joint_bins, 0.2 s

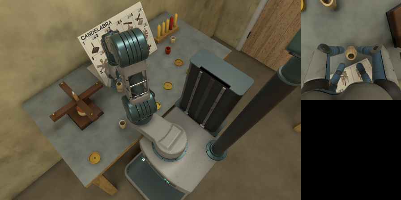R joints 83 25 3 133 0 44 -33, -6 -425 74, 0 0 -100, 26 -97 0, 59, tips 0 -39 158, 39 0 157, 0 39 158, -39 0 157. Torso joints 594. Base. Camera 330 137 938, -37 -36 -86, -71 71 1

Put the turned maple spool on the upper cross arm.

128 128 143 133 128 108 128 93 128 128 128 128 128 128 128 128 128 128 128 128 128 128 128 128
